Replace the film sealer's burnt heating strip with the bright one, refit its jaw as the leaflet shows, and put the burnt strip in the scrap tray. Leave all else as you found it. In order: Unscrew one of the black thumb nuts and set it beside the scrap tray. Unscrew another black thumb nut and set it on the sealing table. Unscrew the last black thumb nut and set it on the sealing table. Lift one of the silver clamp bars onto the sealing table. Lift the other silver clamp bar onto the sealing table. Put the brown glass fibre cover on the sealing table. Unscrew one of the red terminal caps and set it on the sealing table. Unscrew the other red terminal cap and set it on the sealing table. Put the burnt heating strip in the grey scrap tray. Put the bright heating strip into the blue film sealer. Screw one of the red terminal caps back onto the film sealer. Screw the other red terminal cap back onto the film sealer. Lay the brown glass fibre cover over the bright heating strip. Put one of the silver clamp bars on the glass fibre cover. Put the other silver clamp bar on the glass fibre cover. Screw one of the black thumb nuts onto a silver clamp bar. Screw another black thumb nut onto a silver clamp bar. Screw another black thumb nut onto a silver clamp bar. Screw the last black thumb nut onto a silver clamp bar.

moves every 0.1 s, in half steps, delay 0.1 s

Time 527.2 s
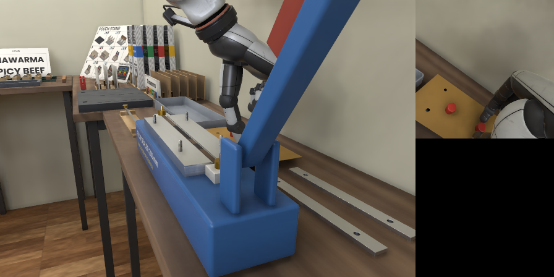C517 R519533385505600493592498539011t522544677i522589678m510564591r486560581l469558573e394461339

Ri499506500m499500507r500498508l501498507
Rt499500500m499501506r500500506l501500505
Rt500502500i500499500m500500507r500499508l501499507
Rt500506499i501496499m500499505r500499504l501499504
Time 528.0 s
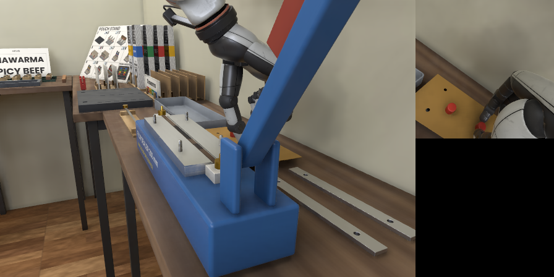C517 R519533385505600493592498539001t522551674i523586676m509562600r486558590l470556581e394461339

R500484500t500494502i499505502m500500505r500500504l500499503
R494472497t500498501i500502501m500500499r500501498l500500499
R484462489t500495501i500501501m500500502r500500501l500500501
R471454478
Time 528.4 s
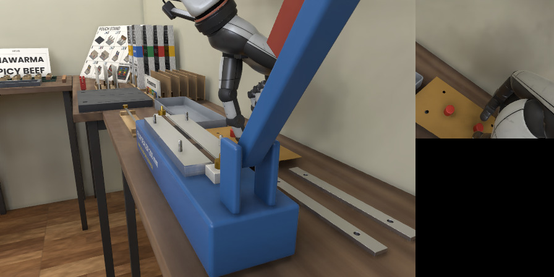C517 R519530385505600493592498539008t522547676i522590677m509562602r486558590l470556582e393461339

R454454461
R446454449t500498500i499500500
R447448445
R447448445
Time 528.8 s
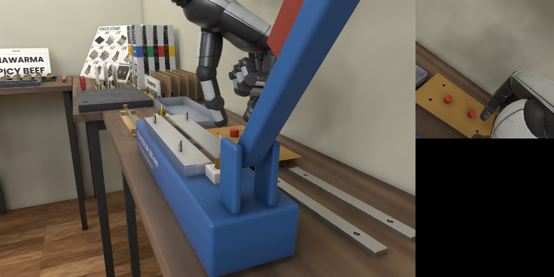C517 R509520376506600494592497539014t521541677i522592678m509561605r486557594l470555584e383459335

R439462444
R435478447
R440492452
R450498460
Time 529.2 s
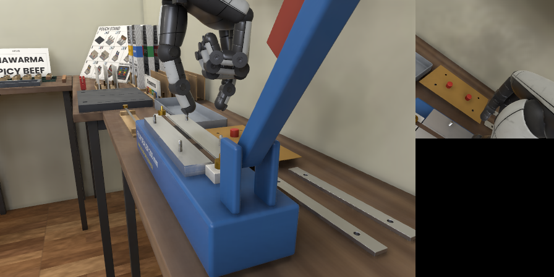C517 R496513365506600494592497539015t521541677i521592678m509561605r486557594l470555585e368458332

R469500472
R481500482
R491502492
hold
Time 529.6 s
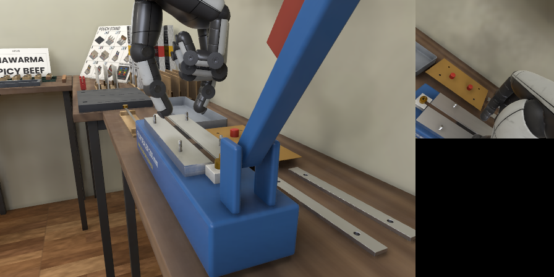C517 R490513359506600494592497539015t521541677i521592678m509561605r486557594l470555585e360459331

hold
hold
Ri500501500
Rt500491502i499511502
Rt500473503i499528503
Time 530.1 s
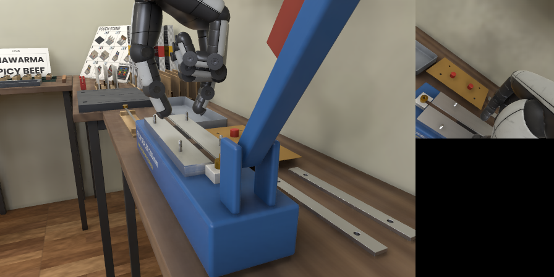C517 R490513360505600494592498539015t521541677i521593678m509561605r486557594l470555585e360459331

Rt500461501i498545499
Rt500460498i500539496
Rt501475497i502525495
Rt500484496
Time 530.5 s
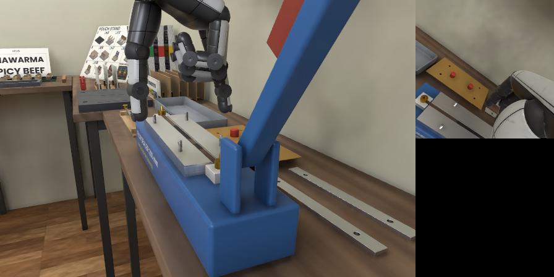C517 R490513360505600493592498539078t521500679i520639679m509561606r486557594l470555585e361459331

hold
hold
hold
hold
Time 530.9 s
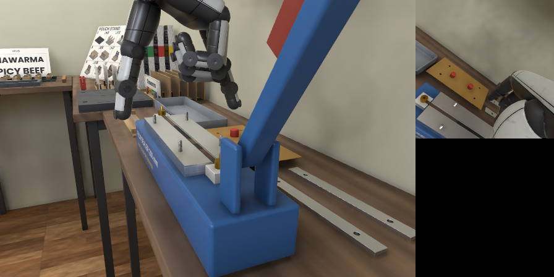C517 R490513360505600493592498539099t521484675i522649676m509561606r486557594l470555585e361459331

R498498500500504500500t500505502i499494502
R497498504500510500500t500513502i499487502
R496498509500516500500t500517501i499483501
R494498513500524500500i500489500
R491498517500530500500t500509500i500491500
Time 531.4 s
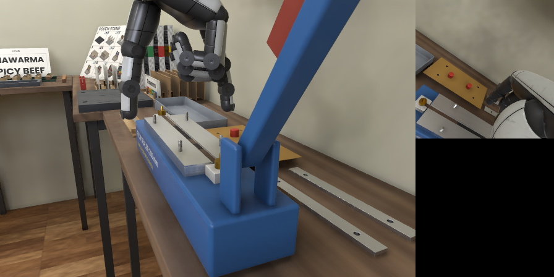C517 R490513361504600493595498533079t521498677i521634678m509561606r486557594l470555585e360459331

R490498521500534500500t500510500i500489500
R490500523498536500500t500513500i500489500
R490502521498536500500t500511500i500490500
R492500521500536500500t500509499i500489492
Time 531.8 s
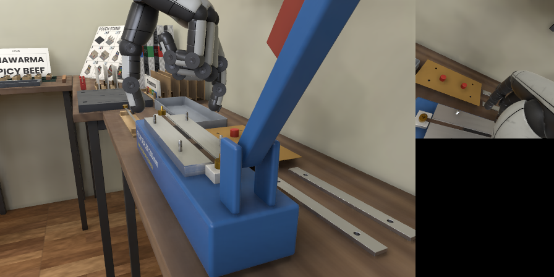C517 R488513365502600493600498508058t521511677i521620678m509561606r486557594l470555585e358459329

R492498521500536500500t500509494i500489487
R492498523500536502500t500510486i502489480
R492500521500534502500t501508484i503489486
R492500521498536502500t500502492i502489493
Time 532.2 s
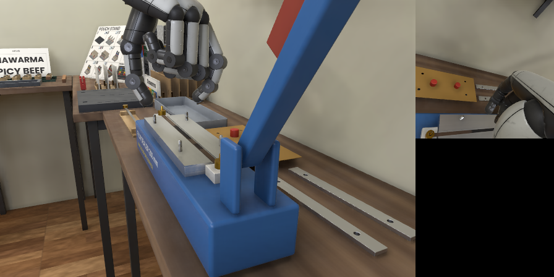C517 R487513370501600492598498480036t521526670i522604663m509561606r486557594l470555585e360459327

R490500521498536500500t501505491i501491499
R492502523500536500500t502510494i501495500
R492502523500536502500t502511495i500497500
R490502523499536504500t501508499
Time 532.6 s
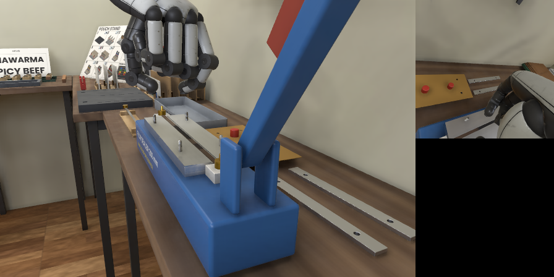C517 R486513375500600492589497454022t523534656i524592656m509561606r486557594l470555585e366458329

R490500523499534504500t500497499i500498499
R490502523500536502500t500499499i501495498m500500497r500501497l500500498
R490504521500536502500t501502500i500500501m500501500r499500500l501500500
R490504521501534504500t500504500i500498500m500501500l501500500
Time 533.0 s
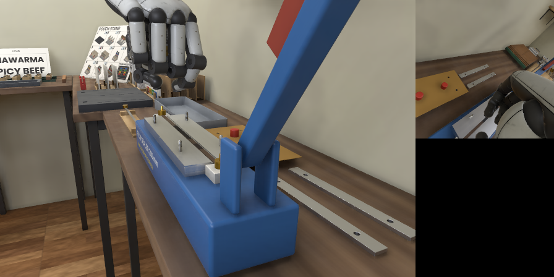C517 R484513380498600493573497432016t524538654i525589656m509561605r486557593l470555584e374458334

R490504523501536504500t501507498i501496498m500500497r500500497l500501498
R490506523499536504500t500502500i500501500m499500501r500500501l500500501
R490508521500534502500t500500501
R490512523500526502500m500500503
